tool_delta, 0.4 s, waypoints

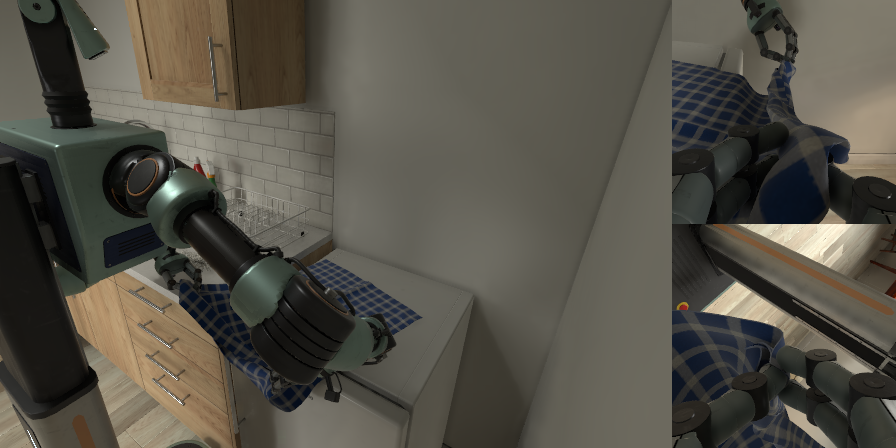R -109 618 549, -83 56 -1, -48 -72 -51, 0, tips 0 -7 146, 12 4 147, -12 3 147. L -372 555 795, 70 28 -66, -66 -8 -74, 0, tips 0 6 147, 12 -5 147, -12 -6 148. Camera 683, 1 41 91, 100 -2 0

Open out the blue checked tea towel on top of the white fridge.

R500500500t500524486i500480489m500482490 L499499500500500500501t500473484i500520489m500521489
